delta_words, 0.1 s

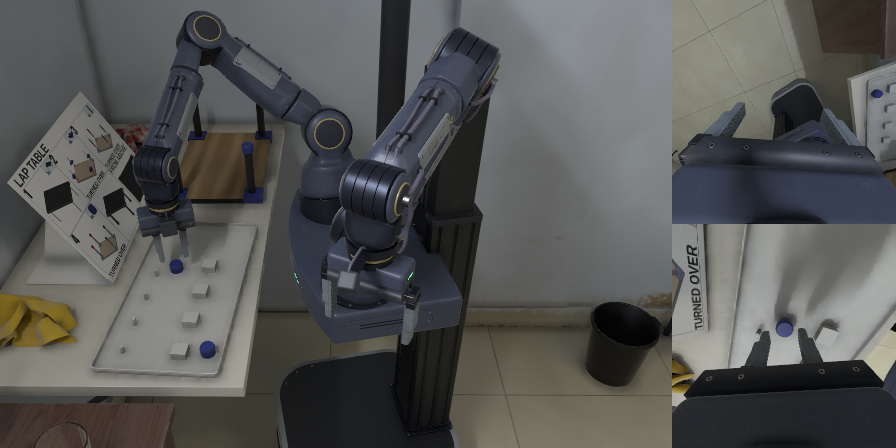R -356 865 1081, 0 100 0, 94 0 35, 40. L 47 650 656, 0 100 0, -89 0 45, 110. Base. Camera 918, 0 59 81, 100 0 0

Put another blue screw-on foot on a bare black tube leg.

R down 15 L right 0 B500500500
